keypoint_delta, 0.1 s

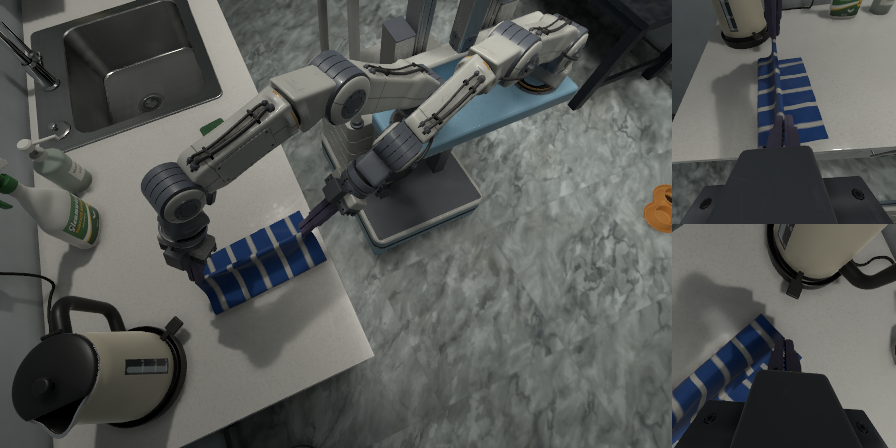R -301 626 163, -25 94 -23, -93 -16 34, 2. L -92 630 264, -70 65 -30, -40 0 92, 2. Camera 1630, -5 92 39, 100 5 0

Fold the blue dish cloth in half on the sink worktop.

R474539525519508516511508519 L485538523503506514496506521
